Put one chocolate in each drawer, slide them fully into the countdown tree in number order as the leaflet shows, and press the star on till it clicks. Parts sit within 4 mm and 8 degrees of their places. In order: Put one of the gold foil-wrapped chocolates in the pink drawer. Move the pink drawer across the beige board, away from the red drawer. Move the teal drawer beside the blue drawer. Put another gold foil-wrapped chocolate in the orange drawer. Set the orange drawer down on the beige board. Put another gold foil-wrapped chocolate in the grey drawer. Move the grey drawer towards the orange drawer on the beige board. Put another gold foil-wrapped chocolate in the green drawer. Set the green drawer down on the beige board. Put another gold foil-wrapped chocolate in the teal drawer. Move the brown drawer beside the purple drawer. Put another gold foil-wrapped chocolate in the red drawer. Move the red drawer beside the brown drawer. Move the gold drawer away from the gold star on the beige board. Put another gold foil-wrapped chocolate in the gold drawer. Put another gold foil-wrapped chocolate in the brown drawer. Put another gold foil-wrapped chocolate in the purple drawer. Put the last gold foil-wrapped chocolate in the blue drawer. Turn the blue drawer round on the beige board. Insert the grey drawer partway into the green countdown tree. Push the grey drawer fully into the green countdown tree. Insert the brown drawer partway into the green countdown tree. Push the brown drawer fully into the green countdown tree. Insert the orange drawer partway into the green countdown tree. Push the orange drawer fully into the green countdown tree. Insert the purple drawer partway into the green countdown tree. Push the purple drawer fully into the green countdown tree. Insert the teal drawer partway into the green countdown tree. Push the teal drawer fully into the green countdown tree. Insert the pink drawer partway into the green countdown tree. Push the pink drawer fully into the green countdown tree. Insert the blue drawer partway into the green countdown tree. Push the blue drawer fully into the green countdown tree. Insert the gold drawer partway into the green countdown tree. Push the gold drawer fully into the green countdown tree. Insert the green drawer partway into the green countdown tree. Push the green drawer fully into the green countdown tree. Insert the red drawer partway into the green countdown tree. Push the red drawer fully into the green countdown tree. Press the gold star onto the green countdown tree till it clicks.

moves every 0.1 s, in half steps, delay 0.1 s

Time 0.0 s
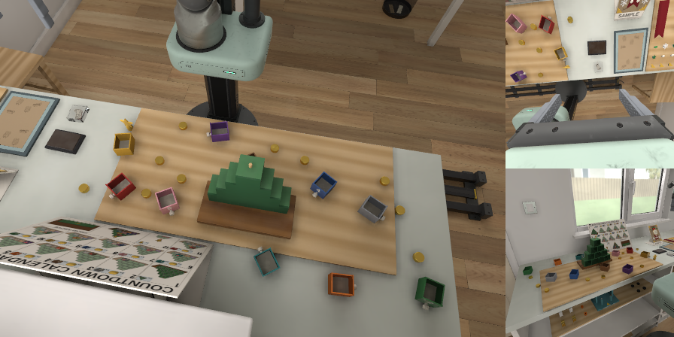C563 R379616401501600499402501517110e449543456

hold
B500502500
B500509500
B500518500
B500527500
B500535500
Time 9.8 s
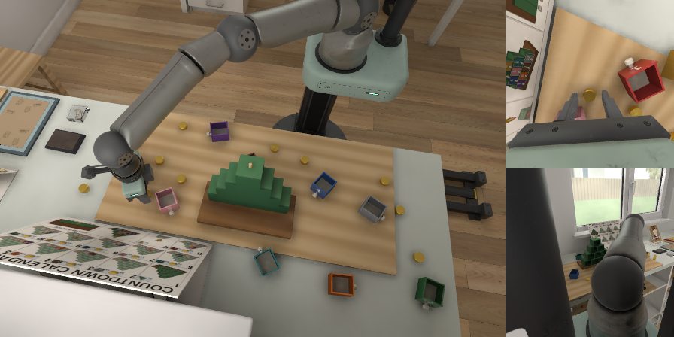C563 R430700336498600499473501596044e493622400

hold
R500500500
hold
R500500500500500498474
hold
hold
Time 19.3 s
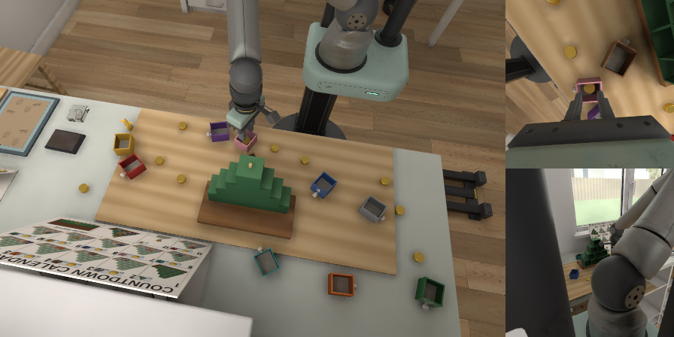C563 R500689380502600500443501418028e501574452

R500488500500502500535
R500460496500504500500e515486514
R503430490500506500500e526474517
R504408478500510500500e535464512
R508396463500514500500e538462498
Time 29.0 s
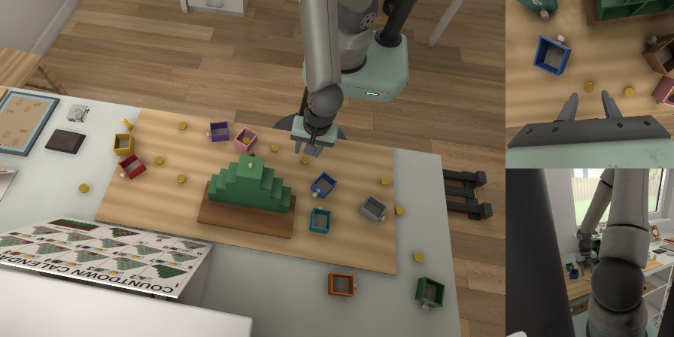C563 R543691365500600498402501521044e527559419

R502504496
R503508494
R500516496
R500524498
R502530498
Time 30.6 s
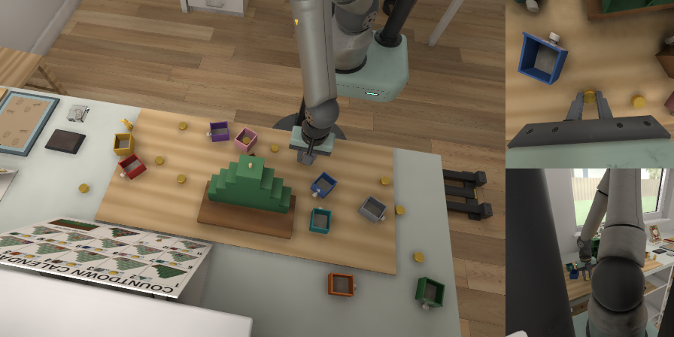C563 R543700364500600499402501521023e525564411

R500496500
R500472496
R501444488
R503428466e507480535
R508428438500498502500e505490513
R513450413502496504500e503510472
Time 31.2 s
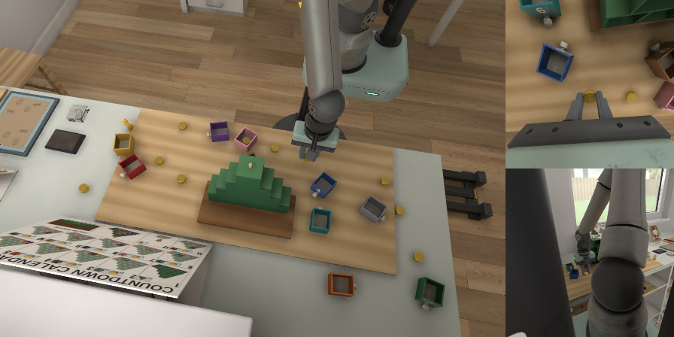C563 R544689360500600498402500521023e527560417

R516478395502496504500e500530438
R517500389501496506500e500544422
R517510391501494508500e504552416
R517514389499494508500e510556415
R517514389499494506500
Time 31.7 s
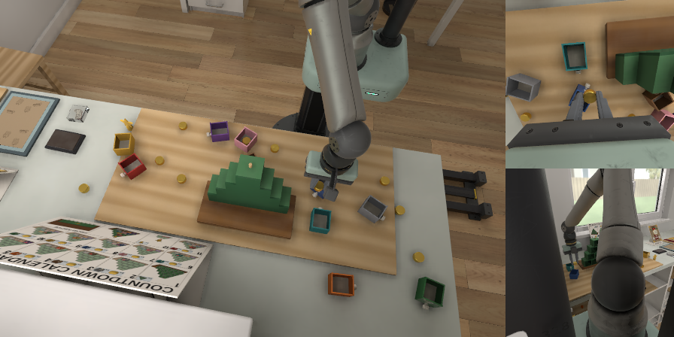C563 R548683333495600500402495517023e528569401

R519512389499494506500
R519512389499494508500
R519508389e533566427
R519506391500496504500e535572431
R516508397e541574436
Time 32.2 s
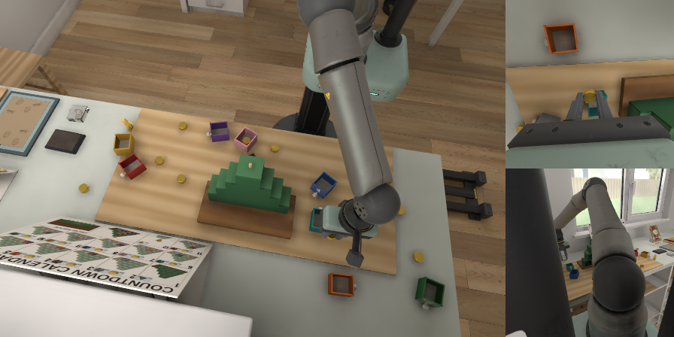C563 R553686302490600501401490512023e534587379

R515510407e546572442
R511514429498500502500e536562457
R507518454
R502512478
hold
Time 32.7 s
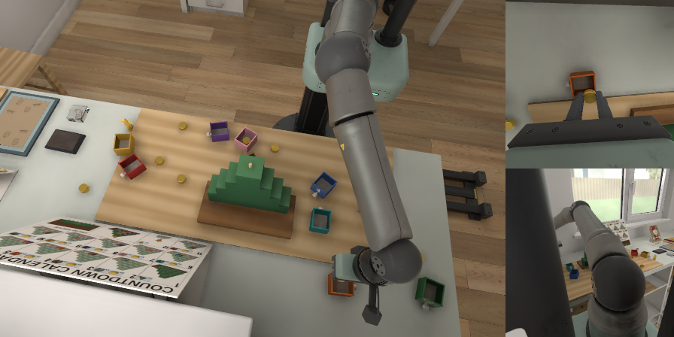C563 R557690280489599501401489511023e545606364

hold
hold
hold
R500498496
R503498490
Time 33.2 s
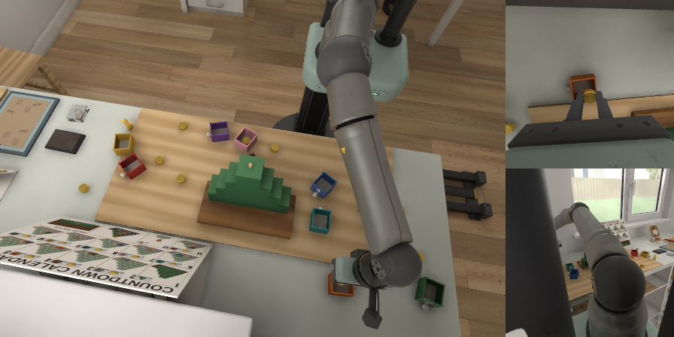C563 R557690279489599500401489511023e545606364

R503502490
R501506494
R500510498
R500512500
R500512500
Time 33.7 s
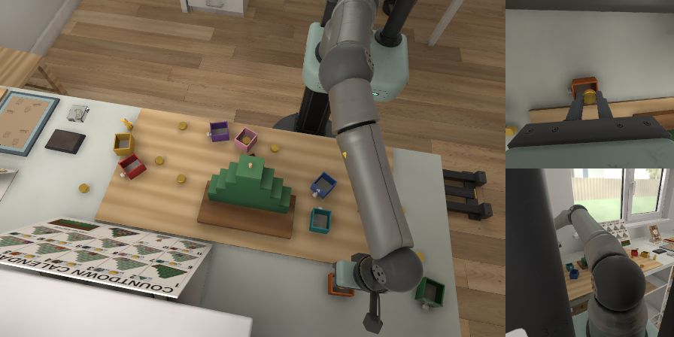C563 R557692278489599500401489511023e547608363

R502510500
R506508499
R506508499
R506508501
R506508501
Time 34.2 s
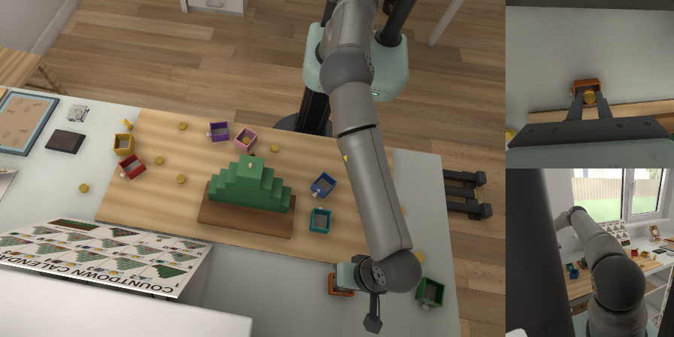C563 R558694278489599500401489511023e547609362

R506508501
R506508499
R508508499
R506510501498500496500
R500510500499500490500
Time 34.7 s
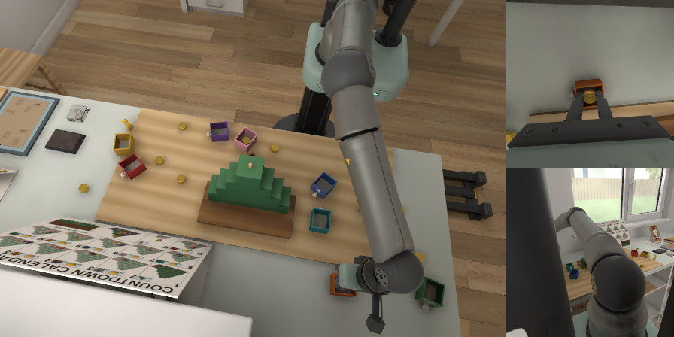C563 R561697278490599500401490511023e548610362

R498510500499500486500
R502512500497500486500
R500510500497500488500
R500510500
R500512498500500498500
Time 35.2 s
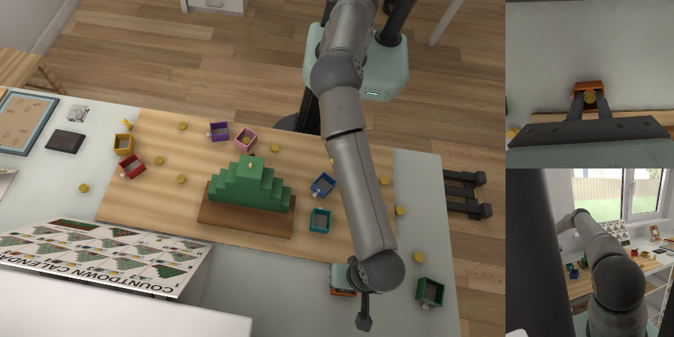C563 R560699277500600498401500511023e543612363

R500508500
R500504500
hold
hold
hold
R500500500500500500515
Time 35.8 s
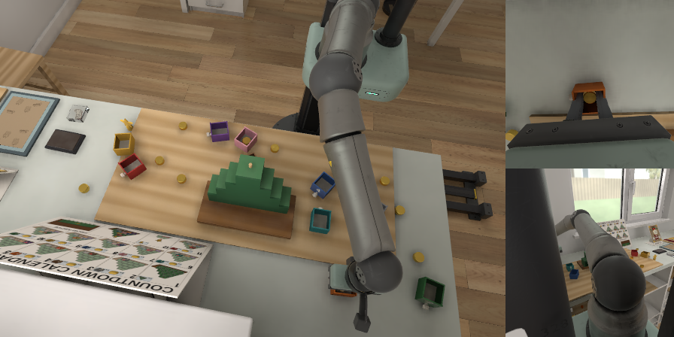C563 R561701277501600499401501511023e543613362

R500500500500500500507
hold
hold
R500488502500496500500
R499466508500490500500
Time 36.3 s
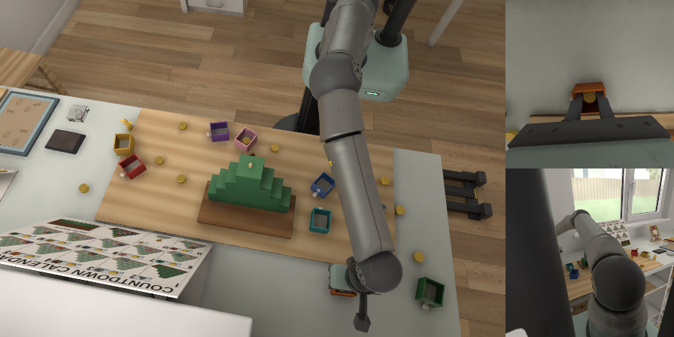C563 R561701277501600499401501510027e543612363

R495448526500482500500
R491440553500472500500e458434540
R489448575500464500500e444426557
R487466589500460500500e446430563
R486482597502456500500e447438565
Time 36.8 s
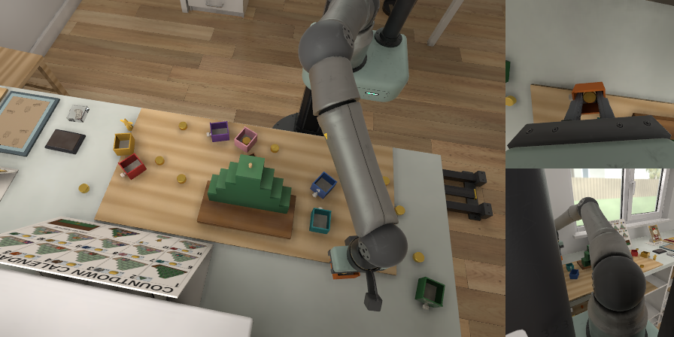C563 R559688288501600498401500489027e535599371

R486488603502450498500
R482492603500448498500
R478498600500448500500
R474498598502446500500e455470570
R470498596502446500500
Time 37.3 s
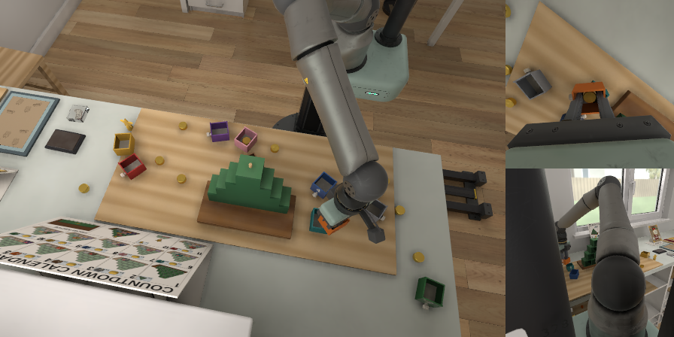C563 R554685319501600498419500441027e519582394

R462498595502448500500
R459498592502450498500
R453502590502452498500e456488582
R449508587500454500500e458494582
R452522580500458500500
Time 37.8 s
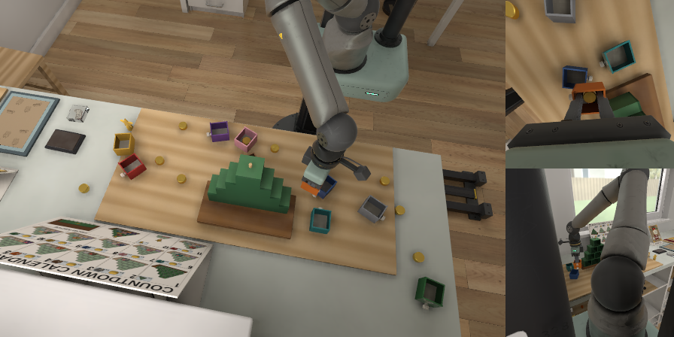C563 R544685343502600500452501412027e510577412

R457540564502466500500
R470550543502474500500
R485548525500482500500
R495538510500490500500
R498524502
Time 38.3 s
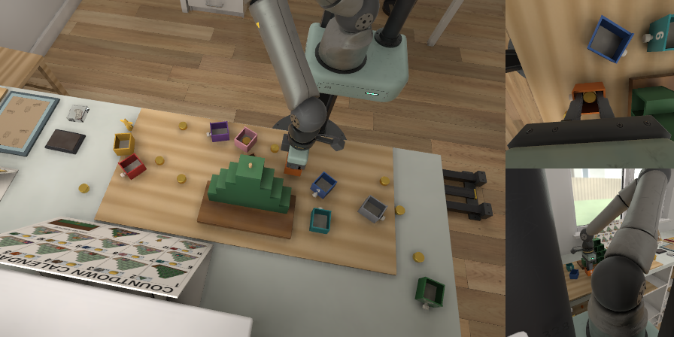C563 R534696359502600500482501402027e502581422

R500514500
R500506500500500500500
hold
hold
R500500500500500500497
hold
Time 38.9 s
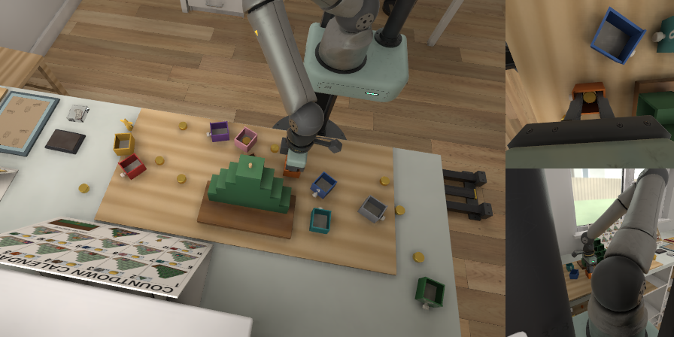C563 R534699359502600501483501402027e501582421

hold
hold
R500496500
R500484500e499496510
R500474500500500500504e501490514
R502468500e506484517
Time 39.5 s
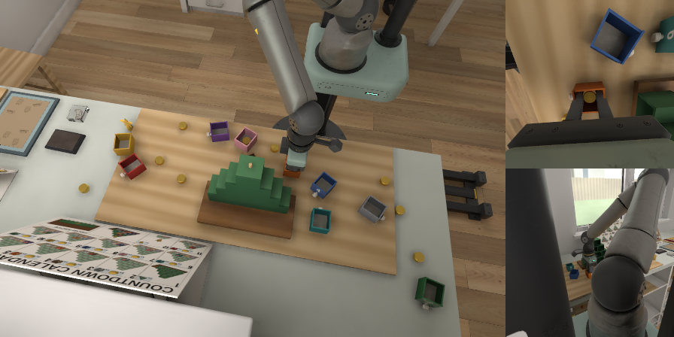C563 R534697359502600501483501402024e501581422

R502468500500500500497e507484515
R500474500
R500484500
R500492500
hold
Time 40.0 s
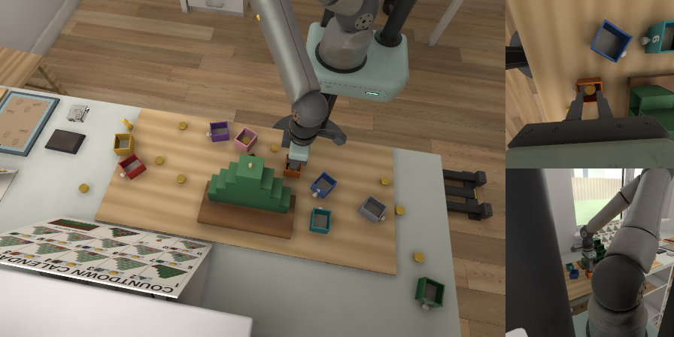C563 R534690359502600500483501401024e503577425

hold
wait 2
R522492496500492500519
R547484493500484500500
R573486489500472500500
R594492487500460500500e519506450
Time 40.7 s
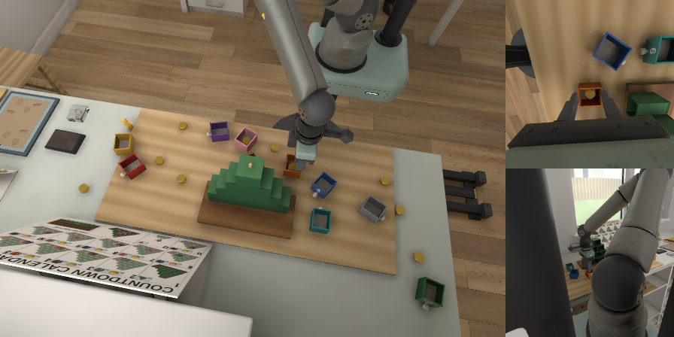C563 R539688358502600501489501401043e505576424

R606498486500450500500e518514437
R608500485500444500500e523516432
R606502484500442500500e529520427
R606504484500442500500e532524425
R606506486500444500500e538526421
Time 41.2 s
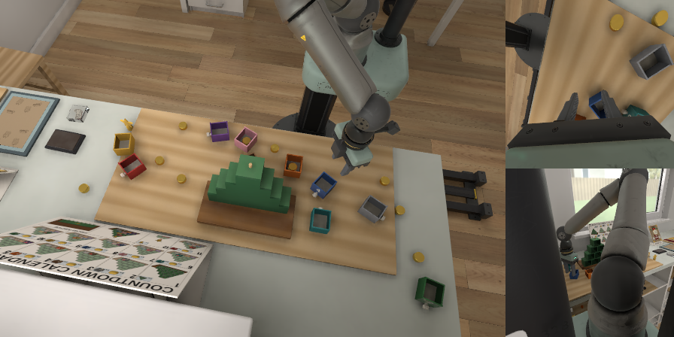C563 R570687354501600501542501409043e513581402

R604510486500448498500e544528422
R598516486500456498500e547530426
R586520486498464500500e549530434
R561526492498474500500
R537526496500486500500
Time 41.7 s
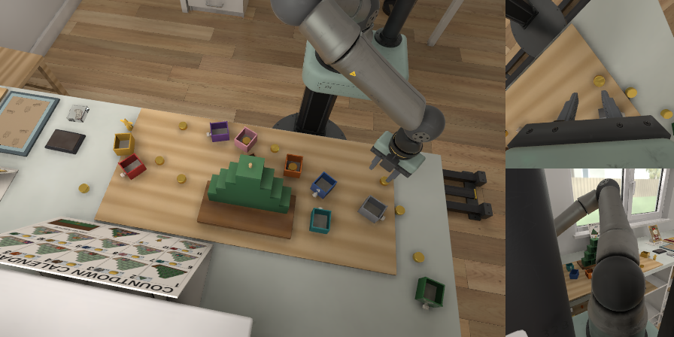C563 R594691351500600502574501433043e524587386

R516516498500494500500
hold
hold
hold
R498514498
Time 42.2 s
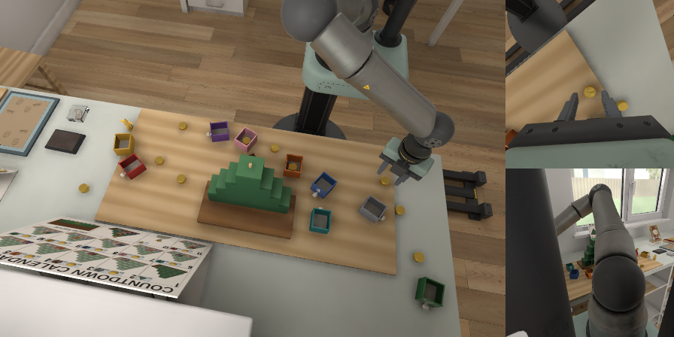C563 R599694350500600501579501438043e527590381

R498528498
R500528498
R500520500
hold
R500504500
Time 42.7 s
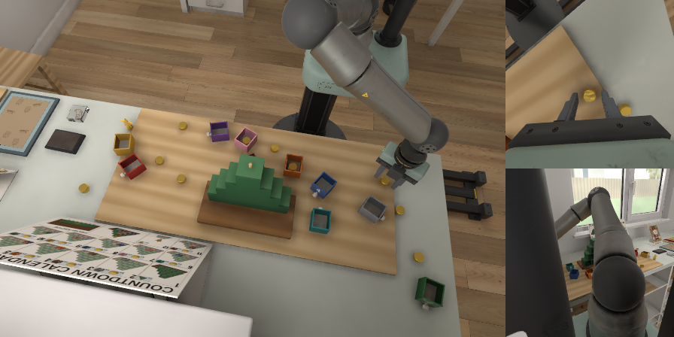C563 R599700350500600501579501438043e528593379

hold
R500500500
R500498500500500498475
hold
R500500500500500500500
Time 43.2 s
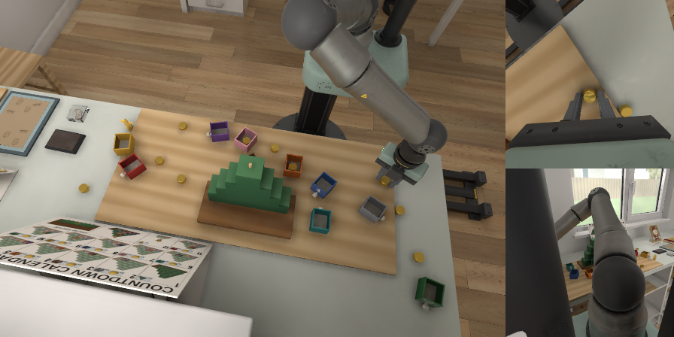C563 R599700350501600501579500438023e527593379

hold
R498498498
R491478489502500502495
R482458476504500504500e493488511
R468452457505502507500e491494509
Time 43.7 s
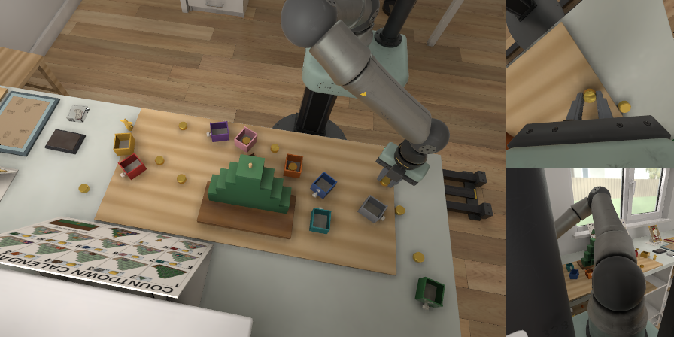C563 R597696348499600502579502438023e527592379

R454456435507502509500e496500504
R449466429507500511500e500506496
R452478433507500509500
R467498452503502506500
R481514472502502504500
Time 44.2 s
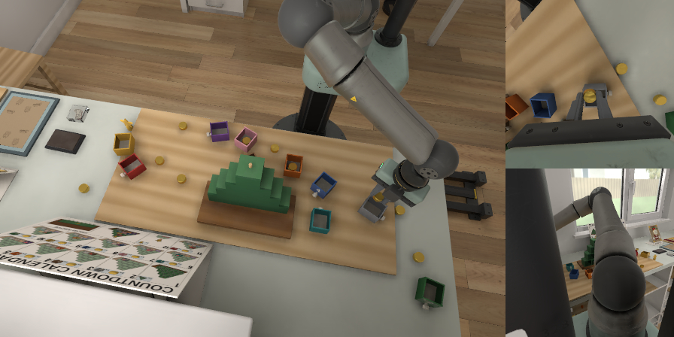C563 R585687331492599509578512438023e526593380

R491512487
R496504496
R500500500
hold
hold
R500504500
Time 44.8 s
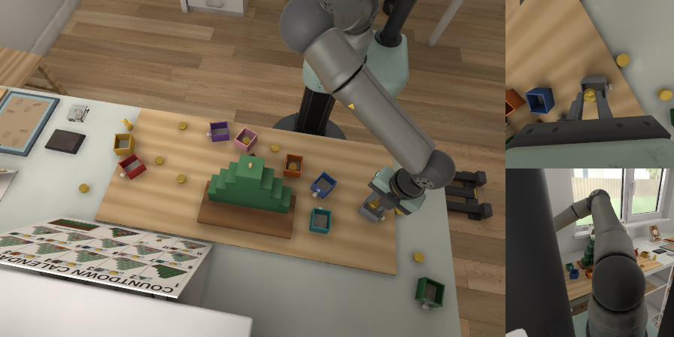C563 R584689329491599509577513438023e527594378

R500508500
R502510498
R504508496
R505508494
R504508496
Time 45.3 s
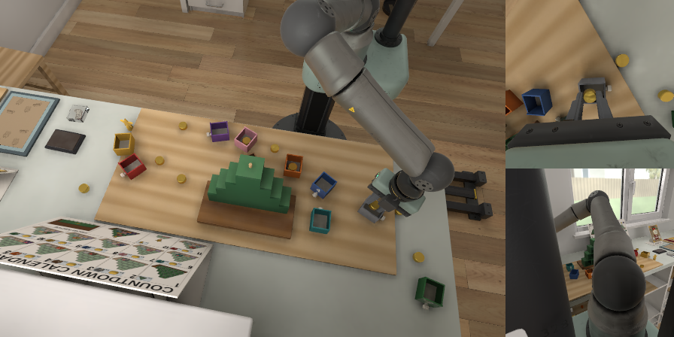C563 R584691328491599509577513438023e527595377

R506508497
R507508495
R505508494
R504508496
R502510498496500496500
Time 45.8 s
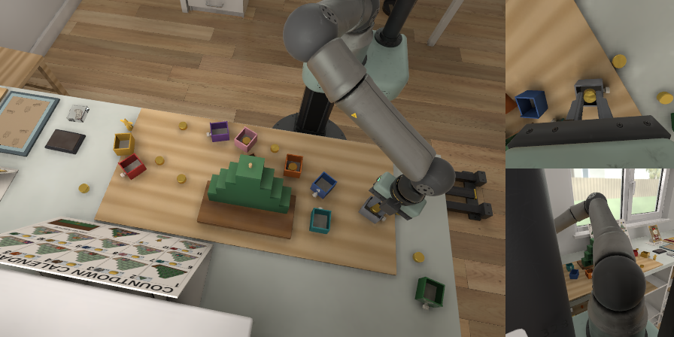C563 R586694327491599509577513437023e529597375

R500510498493500491500
R500510500491500489500
R502512500493500489500e475510512
R500510500493500491500e477512510
R500510500
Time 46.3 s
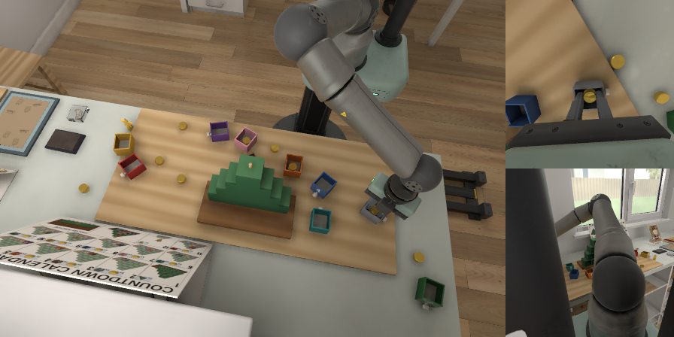C563 R586697327499600503578503437023e525599377

R500510500498500498500
R500510498
R500504500
hold
hold
hold
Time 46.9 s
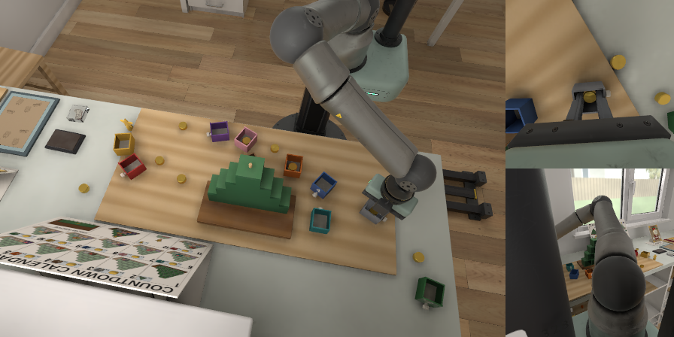C563 R586699327501600502578501437023e523600378

R500500500500500500514
R500500500500500500507
hold
hold
R497492508500494500500
R491480525500486500500
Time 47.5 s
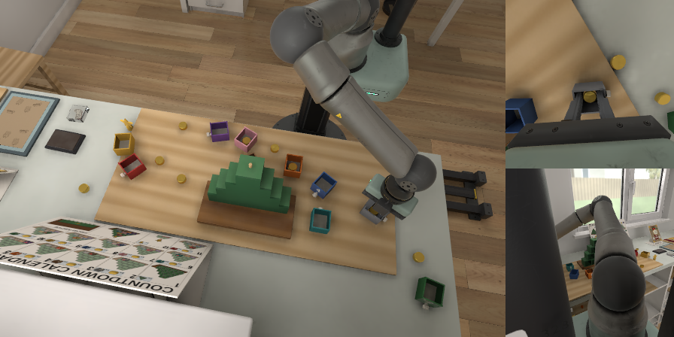C563 R586698327501600502578501438027e523600378

R481474548500472500500
R473480570500456500500
R468486581500448500500e452482554
R466490579500444500500e450490555
R462494575500442500500e452492558
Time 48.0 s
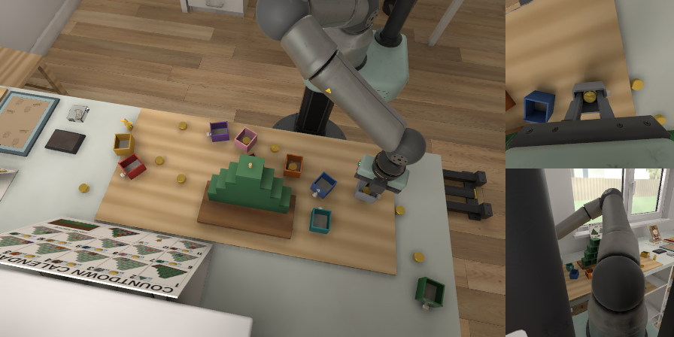C563 R579693343500600501595501470027e512594391

R461496570502442500500e454494558
R453498566502442500500e454498562
R442502559500444500500e451504571
R433506550500446500500e450508575
R430510539502452500500e455512572
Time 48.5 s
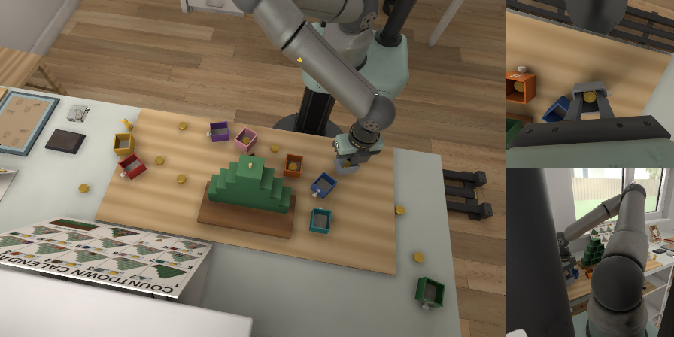C563 R567693360499600501598501520027e501593406

R439516528502462500500e464516559
R458522520500474500500e476516538
R475522510500486500500e486514517
R490518503e494510501
R498512500500498502500e499506494
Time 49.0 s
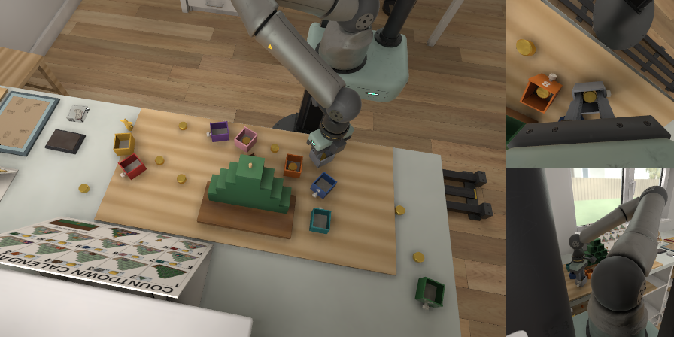C563 R553698367499600501587500550027e492598419

hold
hold
hold
R500500500500500500497
hold
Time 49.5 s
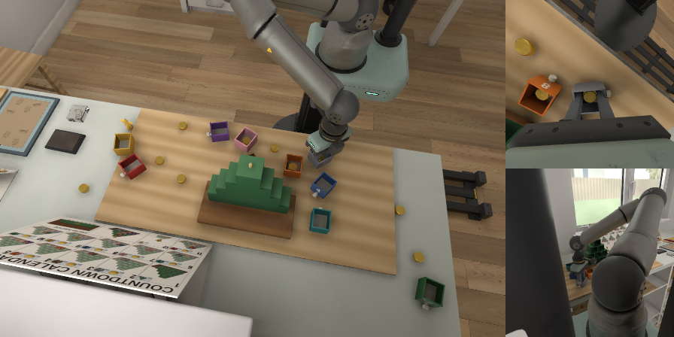C563 R553699367498600501586501550027e492598419

hold
hold
R500494500
R500482500
R500472500
R500468500
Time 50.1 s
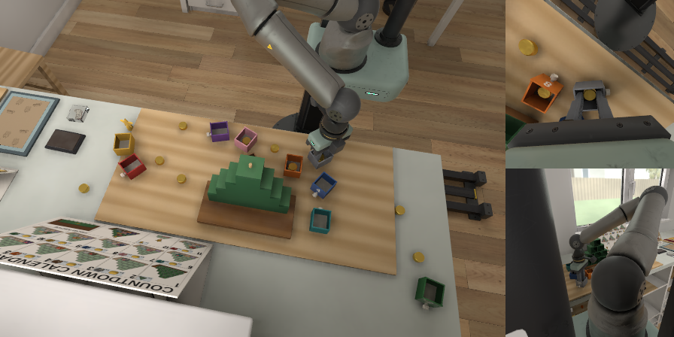C563 R553695367498600500586501551024e493595420

R498470500
R500474498
R500484498
R500494500
hold
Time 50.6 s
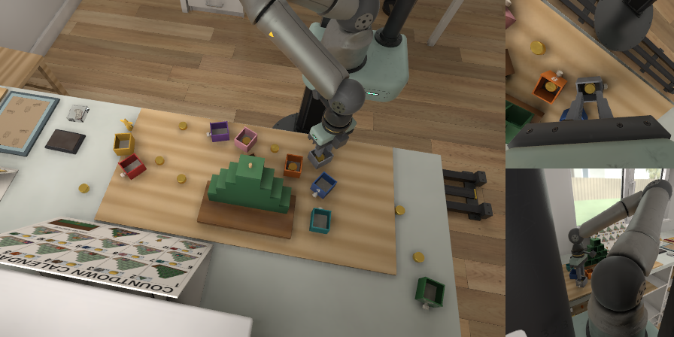C563 R553689367498600501586501551024e494592423

hold
B500501500
B500510500
B499524500
B499538500
B500543500
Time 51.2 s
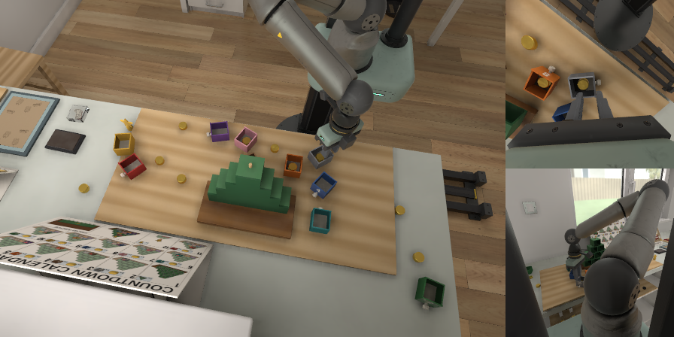C563 R562689365499600501586501550024e503592421

B500538500
B500524500
hold
hold
hold
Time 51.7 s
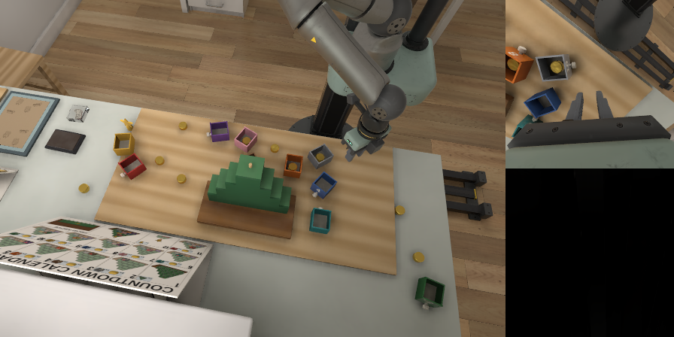C563 R573689363498600501586501550024e514592419

hold
hold
R512492485500518500520
R523484470500538500500
R532490459500552500500
